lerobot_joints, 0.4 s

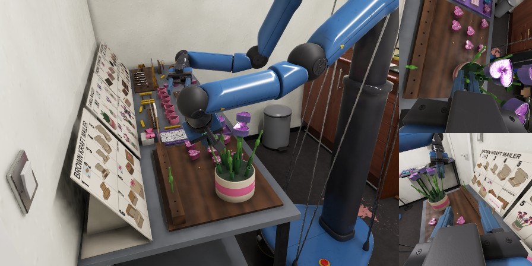R joints 27 18 79 73 -93 -83, 594 -235 253, 42 86 -29, 90 -44 0, 57. L joints 1 49 41 30 -110 -90, 618 117 212, -34 -48 -81, -94 16 30, 11. Torso joints 832. Base. Camera 899 829 660, -30 -83 -48, -93 37 -6
{"right_j1.pos": 26.7, "right_j2.pos": 18.4, "right_j3.pos": 79.1, "right_j4.pos": 73.3, "right_j5.pos": -92.7, "right_j6.pos": -82.8, "right_grip.pos": 61, "left_j1.pos": 0.8, "left_j2.pos": 48.6, "left_j3.pos": 40.8, "left_j4.pos": 30.2, "left_j5.pos": -109.6, "left_j6.pos": -90.4, "left_grip.pos": 11, "t1.pos": 832.0, "forward.pos": 0.0, "left.pos": 0.0, "turn_left.pos": 0.0}

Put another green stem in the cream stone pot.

{"right_j1.pos": 26.7, "right_j2.pos": 18.4, "right_j3.pos": 79.1, "right_j4.pos": 73.3, "right_j5.pos": -92.7, "right_j6.pos": -82.8, "right_grip.pos": 61, "left_j1.pos": 0.8, "left_j2.pos": 48.8, "left_j3.pos": 39.1, "left_j4.pos": 29.9, "left_j5.pos": -108.3, "left_j6.pos": -91.2, "left_grip.pos": 8, "t1.pos": 832.0, "forward.pos": -0.1, "left.pos": 0.0, "turn_left.pos": 0.0}
